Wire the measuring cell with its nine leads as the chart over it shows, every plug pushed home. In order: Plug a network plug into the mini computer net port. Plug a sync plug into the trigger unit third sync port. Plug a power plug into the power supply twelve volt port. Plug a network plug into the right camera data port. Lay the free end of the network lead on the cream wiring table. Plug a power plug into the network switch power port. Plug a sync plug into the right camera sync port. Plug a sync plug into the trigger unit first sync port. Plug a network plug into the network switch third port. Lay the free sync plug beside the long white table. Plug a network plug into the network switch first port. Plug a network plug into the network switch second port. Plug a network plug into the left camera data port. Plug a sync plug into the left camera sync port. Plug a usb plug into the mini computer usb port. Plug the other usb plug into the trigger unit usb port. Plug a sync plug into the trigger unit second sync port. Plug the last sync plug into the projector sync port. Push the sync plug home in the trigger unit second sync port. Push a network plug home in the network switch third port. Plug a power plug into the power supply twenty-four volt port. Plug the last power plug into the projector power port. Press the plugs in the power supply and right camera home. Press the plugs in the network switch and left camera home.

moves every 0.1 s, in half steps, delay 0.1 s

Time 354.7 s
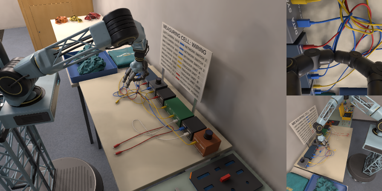C539 R494701544494599513408500461000t500488659i530595676m500508661r470595677e480571438

R500472500
R499472497
R499472496
R502472492
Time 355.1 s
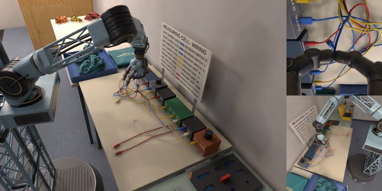C539 R494696544494599513408500461000t500488659i530595676m500508661r470595677e479568437

R503474490500502500500
R504476487500508500500
R503478484500526500500e487474488
R504480480500546500500
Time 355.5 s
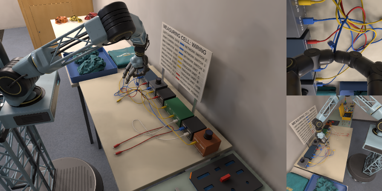C539 R495691542495599513407500463000t500488659i530595676m500508661r470595677e477565434

R507484477500564500500
R508488475500574500500
R506492475500578500500
R505494472500578500500
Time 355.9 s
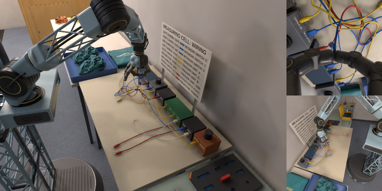C539 R496688537501599514400500504000t500488659i530595676m500508661r470595677e471555435

R503494471501578498500e456444528
R501496471501580498500
R500498473500580500500
R498498474500580500500
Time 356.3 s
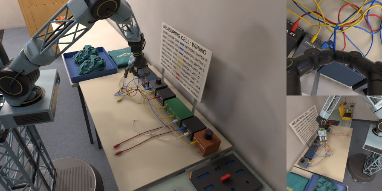C539 R497687531509599512417500556000t500488659i530595676m500508661r470595677e462543440

R498498474501580498500
R494500473501580498500
R492502472500578500500
R493502475498578499500
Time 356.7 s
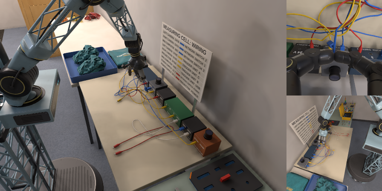C539 R497687526515599506461500592000t500488659i530595676m500508661r470595677e452534450

R491502474498580499500e467484544
R489504476498580499500e472488542
R489506476498580499500e475492538
R490504478499580497500e477492539
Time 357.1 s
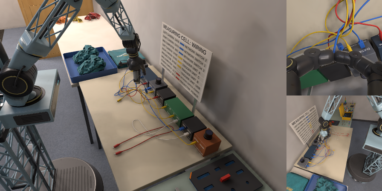C539 R495688520516599497517500599000t500488659i530595676m500508661r470595677e445531459

R486506479499580497500e480496536
R483506480500578500500e483498534
R483508482500578500500e485500533
R482508484498578499500e488502530
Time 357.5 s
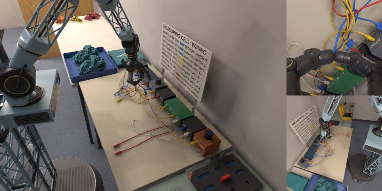C539 R492689515513599489567500574000t500488659i530595676m500508661r470595677e441530466

R478508485498580499500
R477508486500580500500
R478508489500578500500
R478510489499578502500
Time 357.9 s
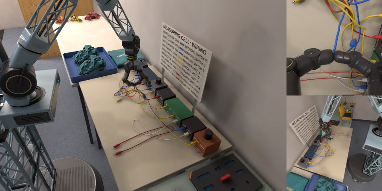C539 R488691512505598483597499526000t500488659i530595676m500508661r470595677e439530472

R478510489497578501500
R478510491498574499500
R482508492500560500500
R485506493500546500500
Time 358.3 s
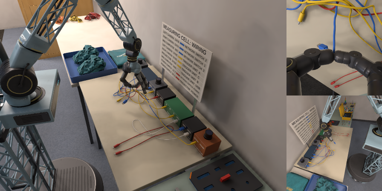C539 R483693510495598482596499471000t500488659i530595676m500508661r470595677e438531476

R490504493500528500500
R490502497500512500500
hold
hold
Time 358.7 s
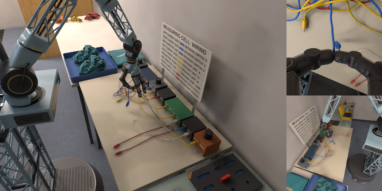C539 R481694510492598484587499450000t500488659i530595676m500508661r470595677e437531477

hold
hold
hold
hold
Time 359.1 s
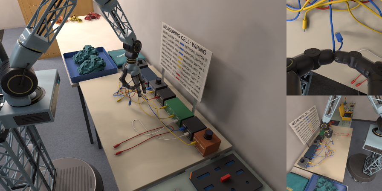C539 R480694509492598484587499450000t500488659i530595676m500508661r470595677e437531477

hold
R500500500500502500500
hold
hold
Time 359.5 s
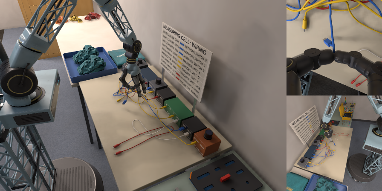C539 R480694509491598484587499450000t500488659i530595676m500508661r470595677e437531477

hold
hold
hold
hold
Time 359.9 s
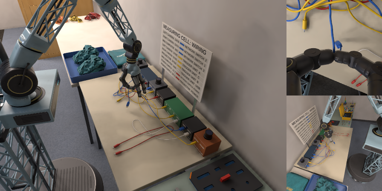C539 R481694509491598484586499450000t500488659i530595676m500508661r470595677e437531477

hold
hold
hold
hold
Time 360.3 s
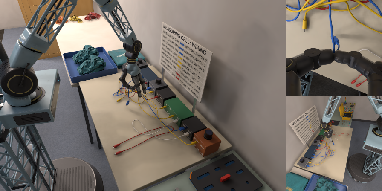C539 R481694509491598484586499450000t500488659i530595676m500508661r470595677e437531477

hold
hold
hold
hold
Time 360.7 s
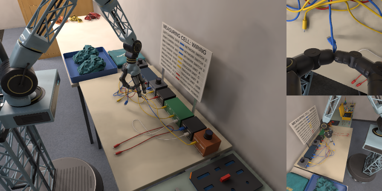C539 R481694509491598484586499450000t500488659i530595676m500508661r470595677e437531477

hold
hold
hold
hold
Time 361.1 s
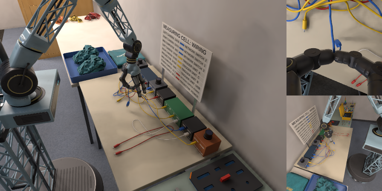C539 R481694509491598484586499450000t500488659i530595676m500508661r470595677e437531477

hold
hold
hold
hold
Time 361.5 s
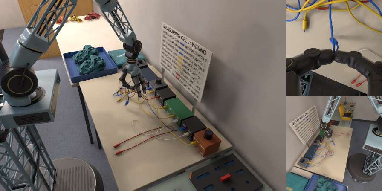C539 R481694509491598484586499450000t500488659i530595676m500508661r470595677e437531477

hold
hold
hold
hold
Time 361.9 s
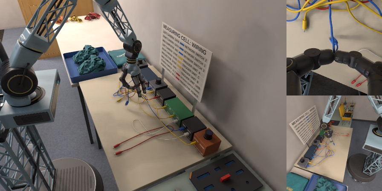C539 R481694509491598484586499450000t500488659i530595676m500508661r470595677e437531477

hold
hold
hold
hold
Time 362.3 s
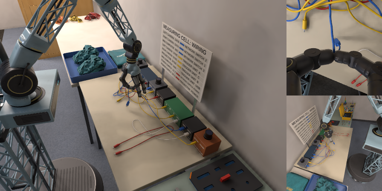C539 R481694509491598484586499450000t500488659i530595676m500508661r470595677e437531477

hold
hold
hold
hold
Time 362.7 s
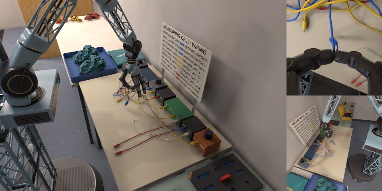C539 R481694509491598484586499450000t500488659i530595676m500508661r470595677e437531477

hold
hold
hold
hold
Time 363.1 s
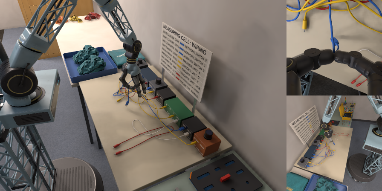C539 R481694509491598484586499450000t500488659i530595676m500508661r470595677e437531477

hold
hold
hold
hold
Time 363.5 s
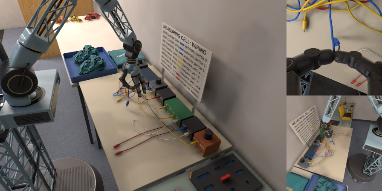C539 R481694509491598484586499450000t500488659i530595676m500508661r470595677e437531477

hold
hold
hold
hold
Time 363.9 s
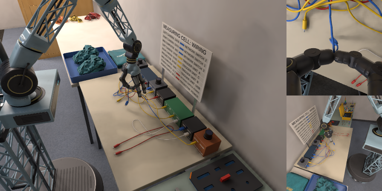C539 R481694509491598484586499450000t500488659i530595676m500508661r470595677e437531477

hold
hold
R497502495501498498500
R497508489
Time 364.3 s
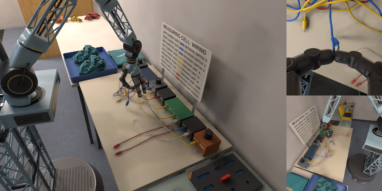C539 R481694509491598484586499450000t500488659i530595676m500508661r470595677e437531477

R498516480502496494500
R500524475502496492500
R500528473502494492500
R502532473502494492500
